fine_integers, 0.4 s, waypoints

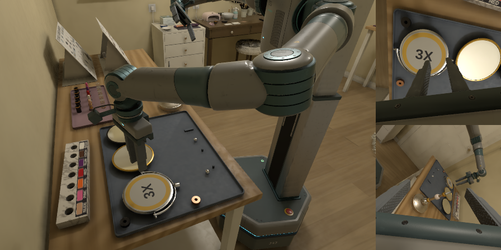R 435 -333 308, -10 94 -34, 61 32 72, 128. L 651 402 115, 0 -1 -100, 57 -82 0, 36. Base. Camera 561 920 614, -9 -81 -58, -99 11 0
43488,-33316,30756,-6593,-21550,-14639,12800,65061,40186,11474,29913,9420,-86,3584,0,0,0

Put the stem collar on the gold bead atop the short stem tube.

43488,-33295,30758,-6584,-21546,-14644,12800,68410,50492,8681,28726,12747,100,3584,3,-2,0
